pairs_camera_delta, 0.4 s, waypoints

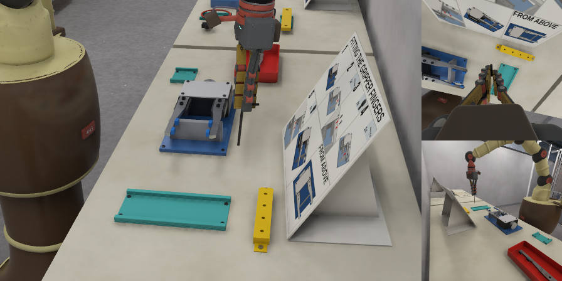R 69 -77 1107, -7 87 49, 20 50 -84, 4. Base. Camera 691, -1 -86 -50

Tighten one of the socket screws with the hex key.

position x=-30 y=-28 z=+36 rotation rx=+0.1 ry=-21.2 rz=-14.5 grip=-4 | base forward=+0 left=+0 turn_left=+0.0
